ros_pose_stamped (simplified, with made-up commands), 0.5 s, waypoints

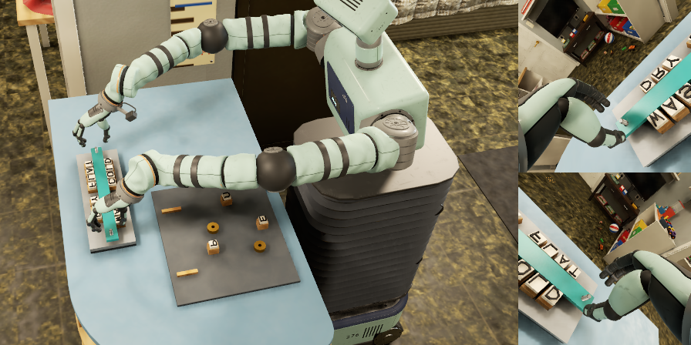R 745 -152 83, 0 0 -100, 100 1 0, 43, tips 13 11 105, 18 68 106, 3 64 105. L 741 140 82, 0 0 -100, -100 0 0, 42, tips 13 -12 105, 18 -67 105, 4 -67 105. Base. Camera 764 1157 1308, -25 -65 -72, -96 28 8
right_pose: {position: {x: 0.7448, y: -0.1520, z: 0.0828}, orientation: {x: 0.705, y: 0.709, z: 0.003, w: 0.000}}
right_gripper: {position: 0.0428}
right_thumb: {thumb_x: 0.0125, thumb_y: 0.0109, thumb_z: 0.1046}
right_index: {index_x: 0.0177, index_y: 0.0682, index_z: 0.1056}
right_middle: {middle_x: 0.0032, middle_y: 0.0645, middle_z: 0.1045}
left_pose: {position: {x: 0.7408, y: 0.1396, z: 0.0820}, orientation: {x: -0.708, y: 0.706, z: 0.001, w: 0.001}}
left_gripper: {position: 0.0420}
left_thumb: {thumb_x: 0.0127, thumb_y: -0.0121, thumb_z: 0.1048}
left_index: {index_x: 0.0179, index_y: -0.0665, index_z: 0.1053}
left_middle: {middle_x: 0.0039, middle_y: -0.0668, middle_z: 0.1053}
base: {forward: 0.0000, left: 0.0000, turn_left: 0.000}

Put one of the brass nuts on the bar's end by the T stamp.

right_gripper: {position: 0.0584}
right_thumb: {thumb_x: 0.0130, thumb_y: -0.0098, thumb_z: 0.1036}
right_index: {index_x: 0.0128, index_y: 0.0887, index_z: 0.1037}
right_middle: {middle_x: 0.0050, middle_y: 0.0363, middle_z: 0.0660}
left_pose: {position: {x: 0.7408, y: 0.1395, z: 0.0820}, orientation: {x: -0.708, y: 0.706, z: 0.000, w: 0.002}}
left_gripper: {position: 0.0417}
left_thumb: {thumb_x: 0.0128, thumb_y: -0.0123, thumb_z: 0.1048}
left_index: {index_x: 0.0178, index_y: -0.0665, index_z: 0.1054}
left_middle: {middle_x: 0.0039, middle_y: -0.0666, middle_z: 0.1053}
base: {forward: -0.0001, left: 0.0000, turn_left: 0.000}
